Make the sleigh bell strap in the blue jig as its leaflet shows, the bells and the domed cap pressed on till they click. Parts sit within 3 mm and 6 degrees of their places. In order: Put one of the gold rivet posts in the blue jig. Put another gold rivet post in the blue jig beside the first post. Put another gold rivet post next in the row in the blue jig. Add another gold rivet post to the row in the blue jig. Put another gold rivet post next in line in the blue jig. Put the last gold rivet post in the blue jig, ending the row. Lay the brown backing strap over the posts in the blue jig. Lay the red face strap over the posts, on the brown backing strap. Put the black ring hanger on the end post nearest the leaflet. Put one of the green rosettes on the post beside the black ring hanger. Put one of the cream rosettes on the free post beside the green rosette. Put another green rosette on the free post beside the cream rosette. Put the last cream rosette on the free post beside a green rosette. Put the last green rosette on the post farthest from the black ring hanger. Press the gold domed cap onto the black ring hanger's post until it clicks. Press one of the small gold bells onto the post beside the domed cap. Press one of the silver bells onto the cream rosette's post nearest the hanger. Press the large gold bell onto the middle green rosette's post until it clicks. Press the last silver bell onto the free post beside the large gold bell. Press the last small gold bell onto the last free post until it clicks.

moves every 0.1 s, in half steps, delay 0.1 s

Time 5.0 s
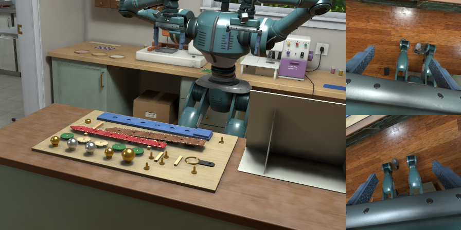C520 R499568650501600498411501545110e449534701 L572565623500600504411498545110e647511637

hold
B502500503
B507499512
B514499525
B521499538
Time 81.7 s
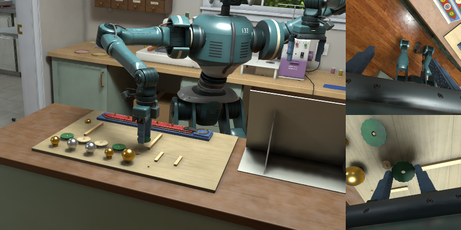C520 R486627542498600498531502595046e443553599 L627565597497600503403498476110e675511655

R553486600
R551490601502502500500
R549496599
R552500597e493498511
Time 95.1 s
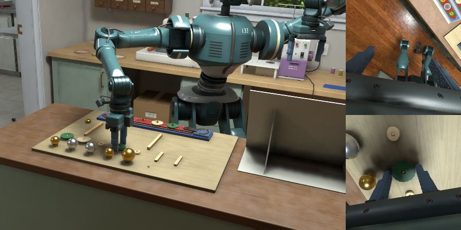C520 R464635536498600499531501595047e440558604 L627565597497600503403498476110e675511655

R500500500500500500490
R500500500500500500490
R500496500500500500490
R500486500
R503476511
R509466531
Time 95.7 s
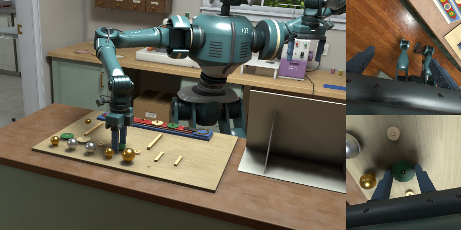C520 R464634536498600499531501595046e440557604 L626565597497600503403498476110e675511655

R515466557
R521470581
R525480599
R527484606
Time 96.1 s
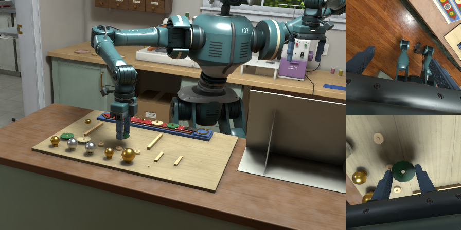C520 R467627547498600499531502595046e434557613 L627565597497600503403498476110e675511655

R531490607
R533494607
R533498607
R531502607e488512571
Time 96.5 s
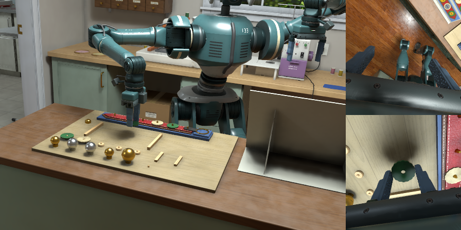C520 R473625569498600498531502595046e429559629 L627565597497600503403498476110e675511655

R527506597e492514564
R521508581e494510558
R512512559e498506541
R507516537
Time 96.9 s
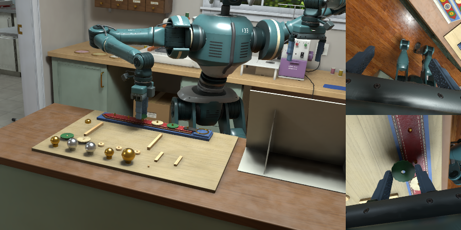C520 R479626589498600499531502595046e427561643 L626565597497600503403498476110e675511655

R503514519
hold
hold
hold
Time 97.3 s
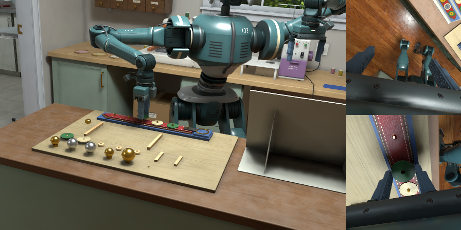C520 R480628594498600499531501595046e426561646 L627565597497600503403498476110e675511655

R500502498
R500506498
R500512500
R498516500
R498520501
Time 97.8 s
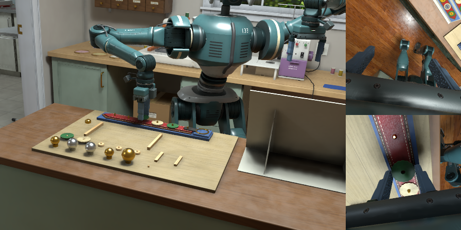C520 R480629594498600499531501595046e426561646 L627565597497600503403498476110e675511655

R498518501
R500512502
hold
hold
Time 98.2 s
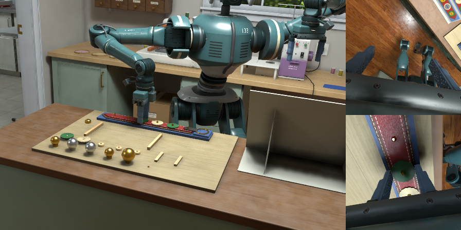C520 R479632594498600499531501595046e426561645 L627565597497600503403498476110e675511655

R500504500500500500514
R500504500500500500512
hold
hold
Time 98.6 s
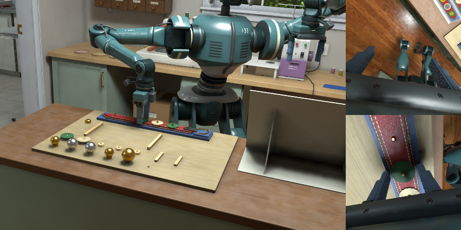C520 R479633594498600499531501595058e426561645 L626565597497600503403498476110e675511655

R500496500
R500484500
R497470497
R482462481
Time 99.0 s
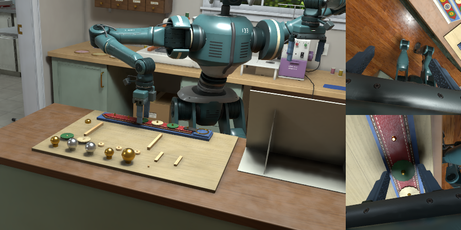C520 R479631594498600499531501595058e426561645 L627565597497600503403498476110e675511655

R464462464
R444470445
R433480432e502506484
R428484426
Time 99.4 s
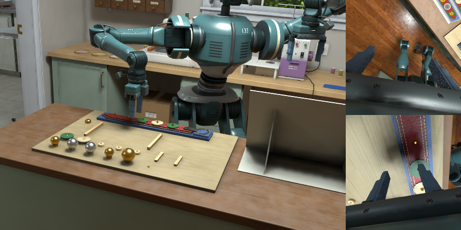C520 R471624585498600499531501595058e426561647 L627565597497600503403498476110e675511655

R427486428
R427492428
R429496429
R427500428
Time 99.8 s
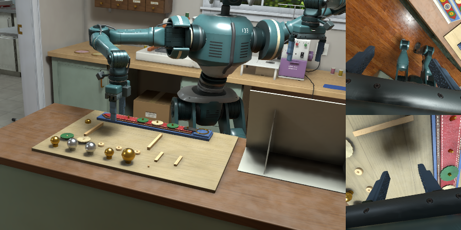C520 R455622570498600500531501595058e427561641 L627565597497600503403498476110e675511655

R427502428
R429504429
R433508430
R443512440
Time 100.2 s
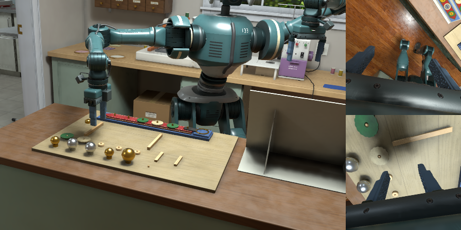C520 R440622555499600500531501595058e428559631 L626565597497600503403498476110e675511655

R455514456
R468512471
R480512483
hold
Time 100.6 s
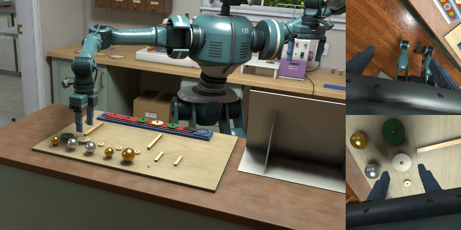C520 R432624547498600500531501595058e431558621 L627565597497600503403498476110e675511655

hold
R500500500
hold
R500502500
R502514500
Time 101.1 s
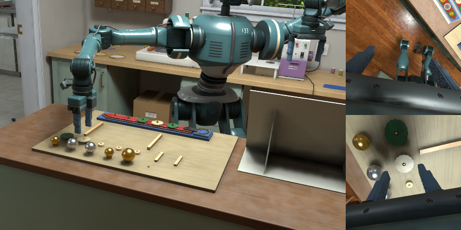C520 R431625546498600499531501595058e431558620 L627565597497600503403498476110e675511655

R502526500
R502536500
R500540498
R502534500
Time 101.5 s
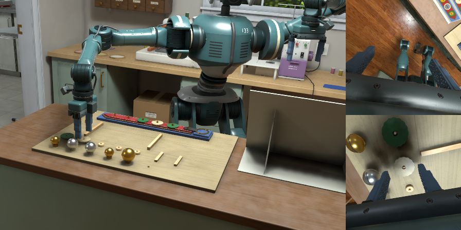C520 R431631546498600499531501595058e432558620 L627565597497600503403498476110e675511655

R501526502
hold
R500504500
hold
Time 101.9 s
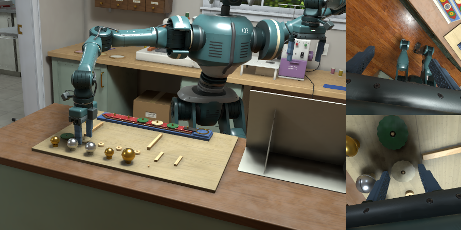C520 R432635547498600499531501595058e432559618 L626565597497600503403498476110e675511655

R500500498500500500460
R500500500500500500460
R500500500500500500460
R500500500500500500490
R500500500500500500490
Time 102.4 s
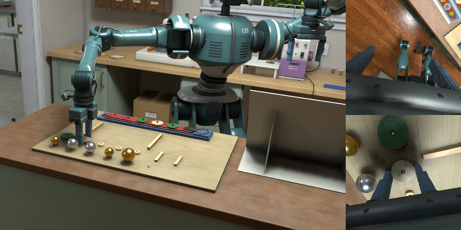C520 R432635547498600499531501595046e432559618 L627565597497600503403498476110e675511655

R500500500500500500490
R500494500
R500486500
R505476512
R517468531
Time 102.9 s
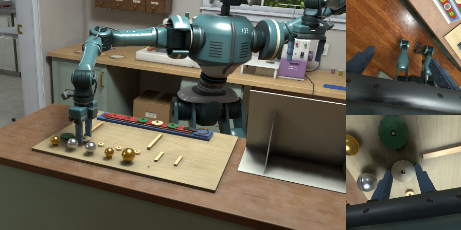C520 R432634546498600499531501595046e432559619 L626565597497600503403498476110e675511655

R532466553
R545470575
R554478590e481512584 Le500500500
R559488593e487518583
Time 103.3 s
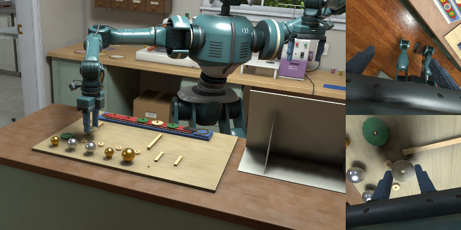C520 R438628557498600499531502595046e428558630 L627565597497600503403498476110e675511655

R563494594
R563496596
R562498598
R560502599
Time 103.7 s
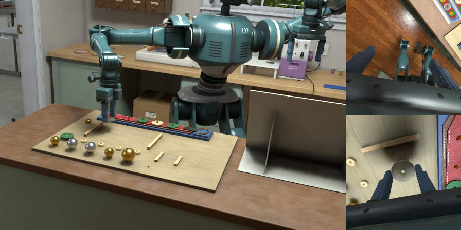C520 R450625576498600498531502595046e426561647 L626565597497600503403498476110e675511655

R554504588e505506569
R546508571e508508549
R535510550
R523512532
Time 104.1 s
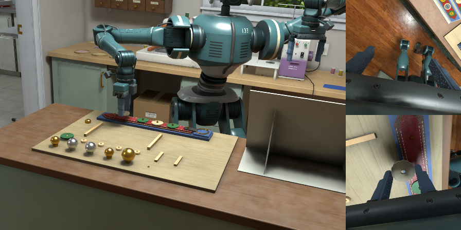C520 R462626594498600499531502595046e428563661 L627565597497600503403498476110e675511655

R510512517
R504506507
hold
R500500500
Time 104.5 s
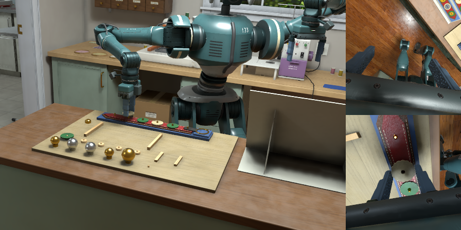C520 R465628599498600499531501595046e428562664 L627565597497600503403498476110e675511655

hold
R500502500
R502508500
R501512502
R500516502
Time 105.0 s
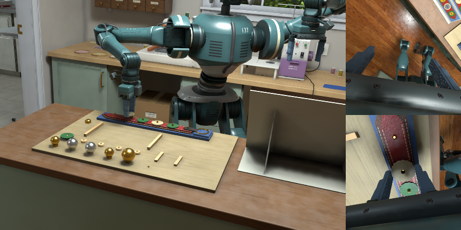C520 R465629599498600499531501595046e428562663 L627565597497600503403498476110e675511655

R500518502
R500518500
R500514498
hold
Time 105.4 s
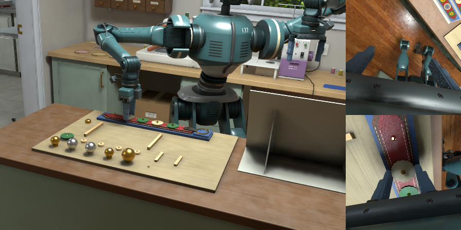C520 R465632599498600499531501595046e428561663 L627565597497600503403498476110e675511655

R500502500
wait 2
R500502500500500500514
R500502500500500500512
hold
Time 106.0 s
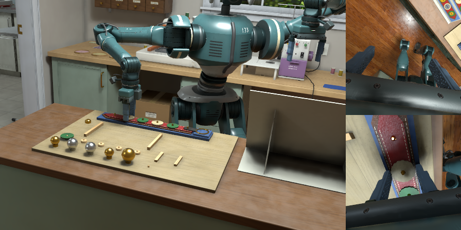C520 R465633599498600499531501595054e428561662 L627565597497600503403498476110e675511655

hold
R500492500
R500476498
R489468487
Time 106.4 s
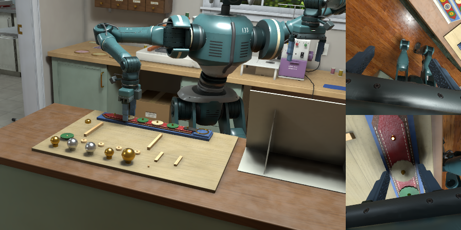C520 R465632599498600499531501595058e428561662 L626565597497600503403498476110e675511655

R467470467e498506493
R445478447e495506480
R434484436e494504468
R428490433500500500500e495502462
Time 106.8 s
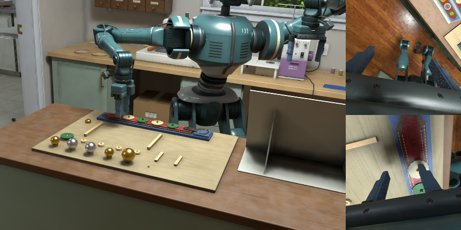C520 R457626591498600499531501595058e428562661 L627565597497600503403498476110e675511655

R426494432e495496453
R426498432e497492448
R427502430e498496444
R425502428e500494440
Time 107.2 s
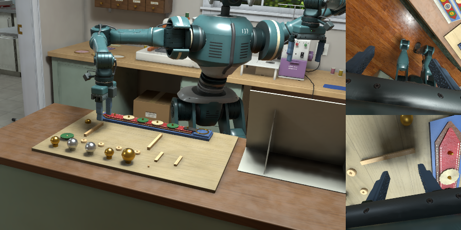C520 R442625577499600500531501595058e427562651 L627565597497600503403498476110e675512655

R427508430e503496439
R427510430
R425512430
R431516437
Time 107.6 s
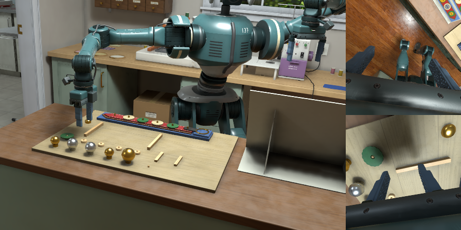C520 R426626562499600499531501595058e427560638 L627565597497600503403498476110e675511655

R447518450
R463522466
R479520478
R488516491
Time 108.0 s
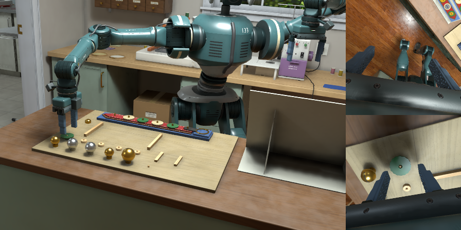C520 R416630553499600499531501595058e430558625 L627565597497600503403498476110e675511655

hold
hold
R500500500
hold
R500504500
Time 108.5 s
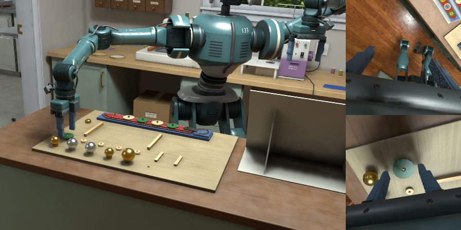C520 R415632552498600499531501595058e430558623 L627565597497600503403498476110e675511655

R502512500
R502518500
R500518500
R500510500
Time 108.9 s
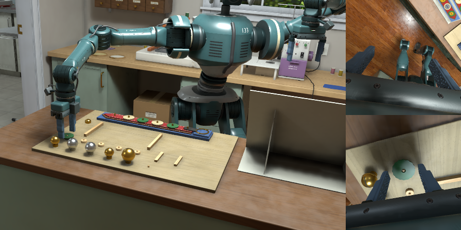C520 R415634552498600499531502595058e430558622 L627565597497600503403498476110e675511655

R500504500
hold
R500500500500500500460
R500500500500500500460
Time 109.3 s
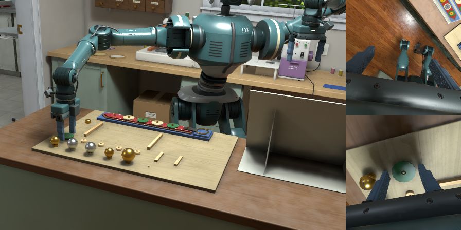C520 R415635552498600499531502595058e431558622 L627565597497600503403498476110e675511655

R500500500500500500460
R500500500500500500490
R500500500500500500490
R500492500500500500490
R503482505
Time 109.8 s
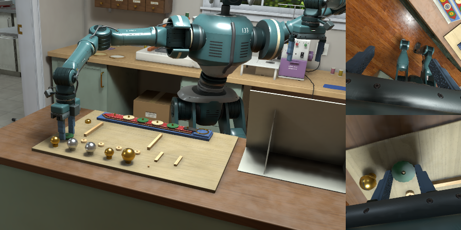C520 R415635552498600499532502595046e431558622 L627565597497600503403498476110e675511655

R514472520
R528466538
R544466563
R556470582
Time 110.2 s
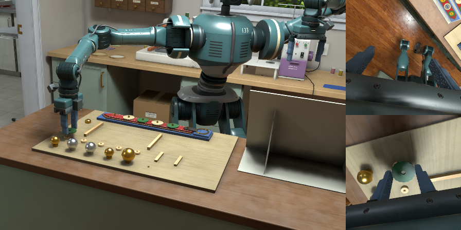C520 R418630556498600499531502595046e429559629 L626565597497600503403498476110e675511655

R562480592e490516598
R563488594e497520594
R565492597e503518594
R565496597
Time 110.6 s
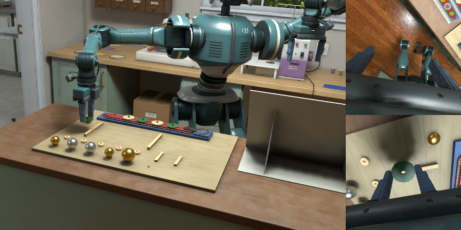C520 R430625574497600498531502595046e426562649 L627565597497600503403498476110e675511655

R563502594
R560508589
R552512579e518504566
R542514564e517504556
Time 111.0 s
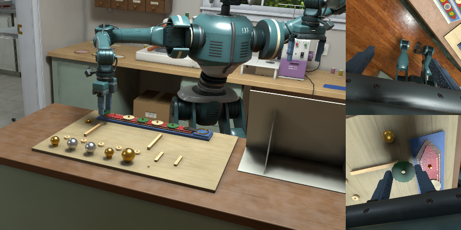C520 R443625593497600498531502595046e429562667 L627565597497600503403498476110e675511655

R527512542e513502532
R516512525
R508510510
hold
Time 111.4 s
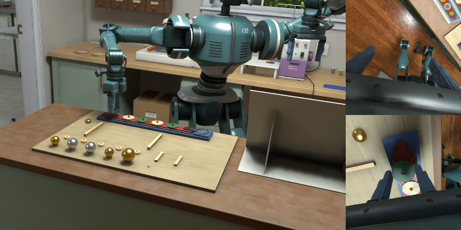C520 R450628603498600499531502595046e432563675 L627565597497600503403498476110e675511655

hold
hold
R500502502
R499506504
R497512503
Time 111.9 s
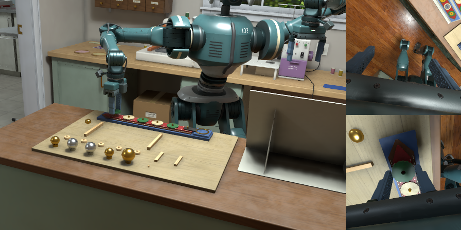C520 R450628603498600499531502595046e432563676 L627565597497600503403498476110e675511655

R498514501
R500516500
R500516500
hold
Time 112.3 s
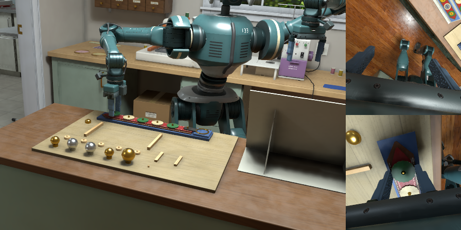C520 R450631604498600499531502595046e432563676 L626565597497600503403498476110e675511655

hold
R500502500
hold
R500500500500500500514
R500500500502500500511
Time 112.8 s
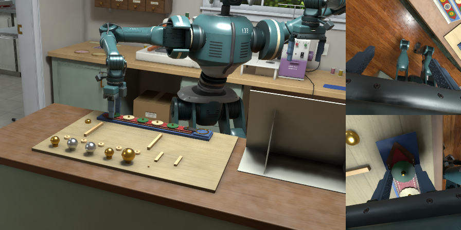C520 R450632604498600499532502595046e432562675 L627565597497600503403498476110e675511655

hold
R500500500500500500500
R500498500
R500484500
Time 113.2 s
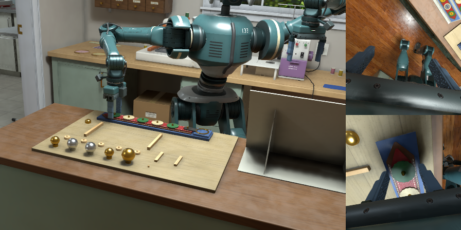C520 R450632604498600499532501595057e432562675 L627565597497600503403498476110e675511655

R495470497500500500481e502506507
R472468487
R445476474
R422494464e491502477
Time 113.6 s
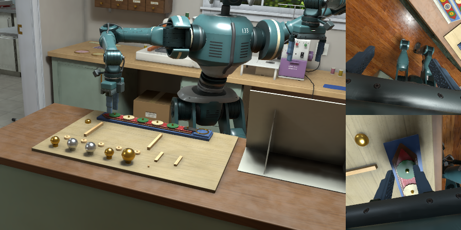C520 R446627602498600499532502595038e432563676 L627565597497600503403498476110e675511655

R411508459e489506468
R420514464
R437516470
R460516480
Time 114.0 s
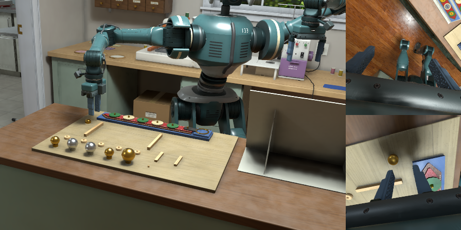C520 R429628594498600500532501595038e430563670 L626565597497600503403498476110e675511655

R477514486
R489510493
hold
hold
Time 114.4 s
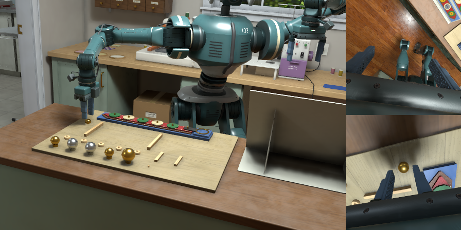C520 R425631592498600500532501595038e429563666 L627565597497600503403498476110e675511655

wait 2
R502512500
R502524500
R502528500e500506500
R502522500
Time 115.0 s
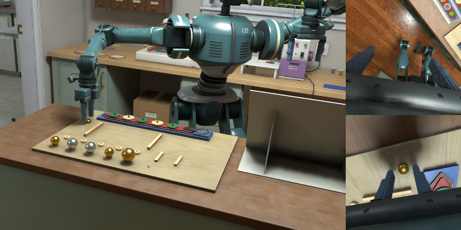C520 R425633592498600499532501595038e429563665 L627565597497600503403498476110e675511655

R500512500
R500504500
hold
R500500500500500500462
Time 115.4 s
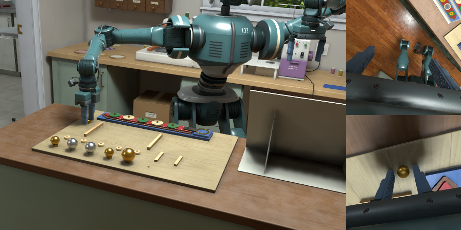C520 R425636592498600499532501595038e429563665 L627565597497600503403498476110e675511655

hold
hold
hold
hold
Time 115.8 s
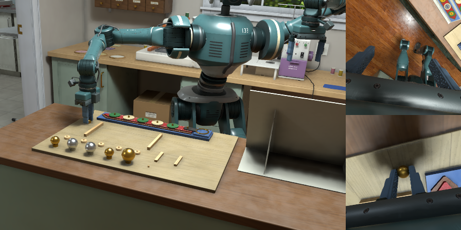C520 R425636592498600499532501595023e429563665 L626565597497600503403498476110e675511655

R500492500
R504482499
R525474498
R551468494
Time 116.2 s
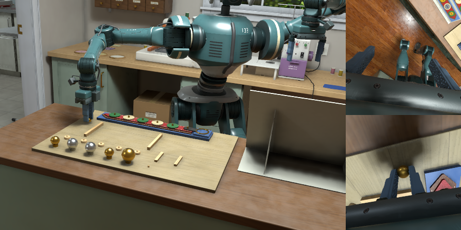C520 R426634592498600499532501595023e429563665 L626565597497600503403498476110e675511655

R579470491e499504496
R600478488e496506483
R611484486e493500469
R613486487e492498457
